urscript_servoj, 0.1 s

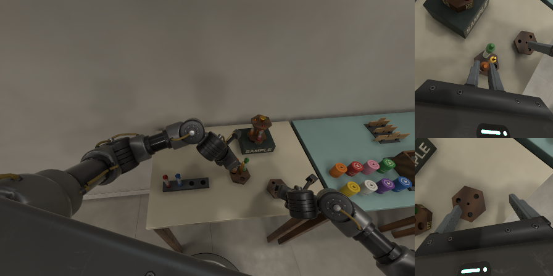R joints 24 33 -52 109 -51 -80 -60, 479 -228 54, 54 -14 -83, -25 -97 0, 105. L joints 45 18 -61 95 -60 -46 -99, 532 6 119, 37 -42 -83, -75 -66 0, 19. Torso joints 917. Base. Head 15 51. Camera 124 19 757, 61 16 -78, 25 -97 0
servoj([0.4116, 0.5753, -0.9021, 1.9026, -0.8909, -1.3992, -1.0541]) # right
rq_move(12) # right
servoj([0.7879, 0.3115, -1.0712, 1.6661, -1.0388, -0.7954, -1.7338]) # left
rq_move(211) # left
set_torso([0.917])
set_base([0.000, 0.000, 0.0000])
set_head([0.2559, 0.8943])

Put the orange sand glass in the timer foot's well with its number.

servoj([0.4119, 0.5756, -0.9030, 1.9025, -0.8903, -1.3989, -1.0539]) # right
servoj([0.7710, 0.3145, -1.0841, 1.6455, -0.9851, -0.7912, -1.7837]) # left
rq_move(220) # left
set_base([0.000, 0.000, 0.0004])
